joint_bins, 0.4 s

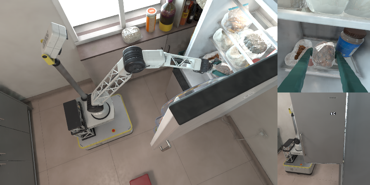R joints 12 29 86 36 17 138, 1234 -182 972, 79 1 -62, 1 -100 0, 139. Torso joints 180. Camera 269 -629 2206, 14 38 -92, 94 -35 -1

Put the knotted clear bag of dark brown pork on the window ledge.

128 128 127 126 130 130 171 128
